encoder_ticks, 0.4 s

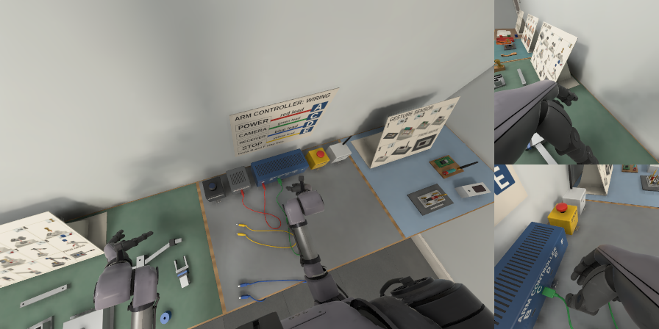R joints -19 -4 117 -19 -74 105, 375 -294 894, 50 36 -79, 0 -91 -42, 25, tips 15 27 124, 22 67 126, 5 66 126, -11 40 66, -27 38 59. L joints -28 19 132 -13 -70 103, 367 370 993, 54 -29 -79, -28 -95 15, 96, tips 15 12 123, 26 -105 124, 5 -106 125, -16 -106 122, -40 -102 103. Torso joints 565. Base. Head -18 65. Camera 218 -19 1656, 40 -13 -91, -31 -95 0
1835,2000,3382,1835,1207,3239,25,15,27,124,22,67,126,5,66,126,-11,40,66,-27,38,59,1728,2263,3554,1901,1253,3225,96,15,12,123,26,-105,124,5,-106,125,-16,-106,122,-40,-102,103,565,0,0,2048,1843,2788

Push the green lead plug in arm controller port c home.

1867,2109,3374,2045,1140,3257,25,15,26,124,22,67,126,5,66,126,-12,40,66,-27,38,59,1728,2262,3554,1901,1253,3224,96,15,12,123,26,-105,124,5,-106,125,-16,-106,122,-40,-102,103,565,0,0,2048,1844,2788
